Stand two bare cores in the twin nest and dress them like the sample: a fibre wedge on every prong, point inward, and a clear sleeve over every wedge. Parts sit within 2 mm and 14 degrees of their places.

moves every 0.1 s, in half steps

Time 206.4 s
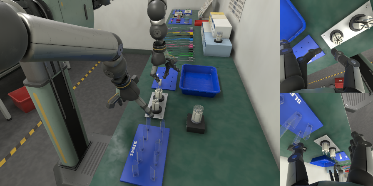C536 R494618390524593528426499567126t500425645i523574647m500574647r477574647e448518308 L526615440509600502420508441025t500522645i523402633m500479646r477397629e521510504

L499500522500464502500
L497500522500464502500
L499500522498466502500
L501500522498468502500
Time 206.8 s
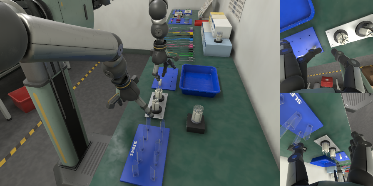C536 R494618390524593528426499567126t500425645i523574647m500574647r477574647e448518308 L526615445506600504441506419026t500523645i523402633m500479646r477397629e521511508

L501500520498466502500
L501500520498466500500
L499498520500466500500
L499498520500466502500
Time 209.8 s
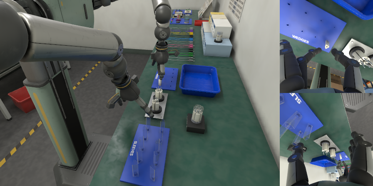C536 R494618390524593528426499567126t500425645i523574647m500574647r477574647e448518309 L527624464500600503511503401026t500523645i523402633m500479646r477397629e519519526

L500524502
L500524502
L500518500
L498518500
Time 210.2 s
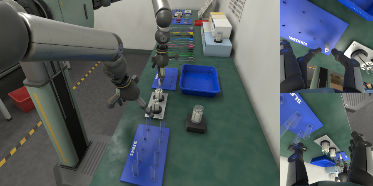C536 R494618390524593528426499567126t500425645i523574647m500574647r477574647e448518309 L528629464499600503511503401026t500523645i523402633m500479646r477397629e520522525

L498516500
hold
L498502502
hold
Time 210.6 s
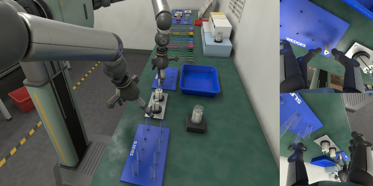C536 R494618390524593528426499567126t500425645i523574647m500574647r477574647e448518309 L528631464500600503512503401026t500523645i523402633m500479646r477397629e520524525

hold
Lt500499500i500496496m500501500
Lt500495500m500505500
Lt500492500
Lt500495500m500505500
Lt500495500m500505500
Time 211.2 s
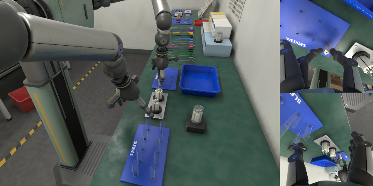C536 R494618390524593528426499567126t500425645i523574647m500574647r477574647e448518309 L528631464500600503512503401016t500517645i523402633m500484647r477397629e520524525

Lt500495500m500505500
Lt500498500i500496496m500503499r500501501
Lt500495498i500498498m500508497r500504504
Lt500494498i500502502m500510496r500506505
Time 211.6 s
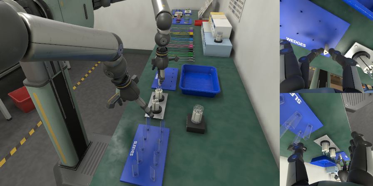C536 R494618390524593528426499567126t500425645i523574647m500574647r477574647e448518309 L528631464500600503512503401011t500515645i523402634m500487646r477398629e520524525

Lt500493497i500505504r500506505
Lt500494498i500505504r500506505
Li500505504r500506505
Li500504503r500507505
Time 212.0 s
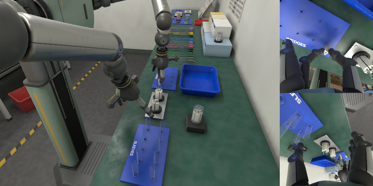C536 R494618390524593528426499567126t500425645i523574647m500574647r477574647e448518309 L528631464500600503512503401008t500514644i523407637m500488646r477404635e520524525

Li500503502r500507505
hold
L498498500r500505503
L498494500i500501501r500503502
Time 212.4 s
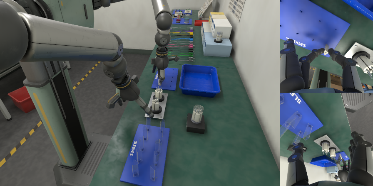C536 R494618390524593528426499567126t500425645i523574647m500574647r477574647e448518309 L528631464500600503512503401007t500513644i523411640m500488646r477412640e520524525

L498488500
L498480502t500495498r500502501
L496474502t500496499m500507498r500501500
L498468502t500498499i500497498m500504499r500498499
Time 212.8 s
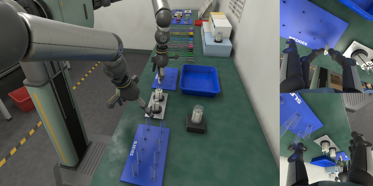C536 R494618390524593528426499567126t500425645i523574647m500574647r477574647e448518309 L527628464500600503512503401007t500513644i523413641m500488646r477415642e520522526

L500462500i500495496m500503499r500498498
L500456494500506500500i500494495r500497498
L499452484500512500500i500494496r500496497
L495456470500522500500r500497498
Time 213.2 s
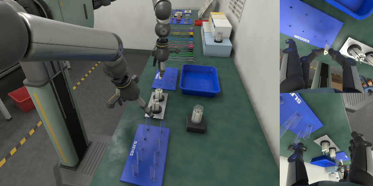C536 R494618390524593528426499567126t500425645i523574647m500574647r477574647e448518309 L528619463500600503507503400008t500514644i523410640m500488646r477412640e519517526

L491460458500532500500e505468460
L488468456502536500500e502458450
L488472456502536500500e500456446
L493484460500534500500
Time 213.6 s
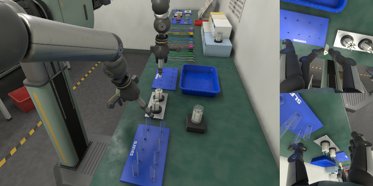C536 R494618390524593528426499567126t500425645i523574647m500574647r477574647e448519309 L526612453501600504482504402008t500514644i523407637m500488646r477410639e519508516

L495494462500534500500
L493498466500534500500
L493498464500536500500
L491498464500536500500e501490458
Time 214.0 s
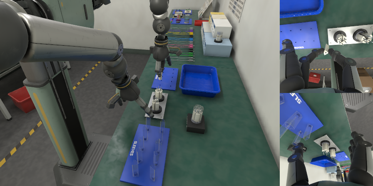C536 R494618390524593528426499567126t500425645i523574647m500574647r477574647e448518309 L525611445502600504460504409008t500514644i523406637m500488646r477410639e520507507

L491498466500534500500
L493498468500534498500
L493498468500536498500
L493498468500534500500
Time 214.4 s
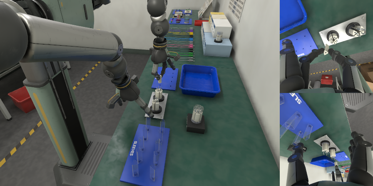C536 R494618390524593528426499567126t500425645i523574647m500574647r477574647e448518309 L523611436503600504434505425008t500514644i523406637m500488646r477410639e520505499

L493500468500534500500
L491498466502536500500
L491496466502536500500
L491496466500534500500
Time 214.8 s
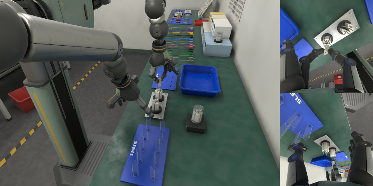C536 R494618390524593528426499567126t500425645i523574647m500574647r477574647e448518309 L522610428504600504416506445008t500514644i523406637m500488646r477410639e519504491

L493496468500534500500
L495496470500536498500
L493498470500536498500
L491498470500534500500
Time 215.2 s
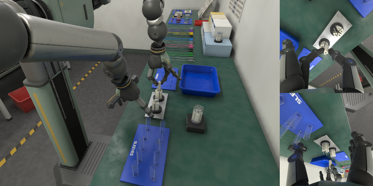C536 R494618390524593528426499567126t500425645i523574647m500574647r477574647e448518309 L521610422506600503406506467008t500514644i523406637m500488646r477410639e518502484

L491498468500534500500
L493498468500534500500
L493498468500534500500
L493504472500526500500
